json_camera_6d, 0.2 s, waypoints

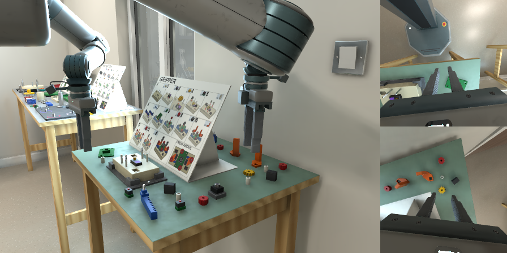R 179 54 862, -2 97 25, 16 25 -95, 50. L -346 65 980, 0 97 25, -60 -20 77, 28. Base. Camera 367, 0 -97 -25
{"right": {"position": [0.179, 0.054, 0.862], "rotation": [0.986, -0.025, 0.164, 0.165, 0.251, -0.954], "gripper": 0.050}, "left": {"position": [-0.346, 0.065, 0.980], "rotation": [-0.798, 0.156, -0.582, -0.602, -0.201, 0.772], "gripper": 0.028}, "base": [0.000, 0.000, 0.000]}

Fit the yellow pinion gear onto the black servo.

{"right": {"position": [0.182, 0.084, 0.875], "rotation": [0.991, -0.024, 0.129, 0.131, 0.255, -0.958], "gripper": 0.050}, "left": {"position": [-0.346, 0.065, 0.980], "rotation": [-0.798, 0.156, -0.582, -0.603, -0.201, 0.772], "gripper": 0.028}, "base": [0.000, 0.000, 0.000]}
